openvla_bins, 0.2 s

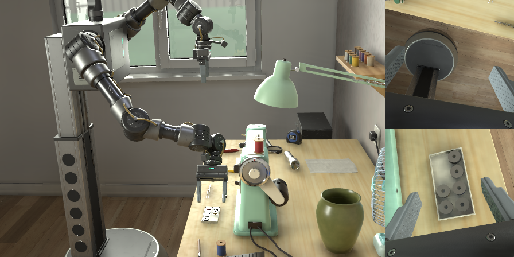R 67 252 1645, -5 92 -38, -99 1 14, 78. L 51 -217 1928, 5 95 30, -13 31 -94, 110. Camera 791, -5 -95 -30

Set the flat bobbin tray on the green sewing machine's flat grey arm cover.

129 142 133 128 130 129 181 128 128 128 128 128 128 255
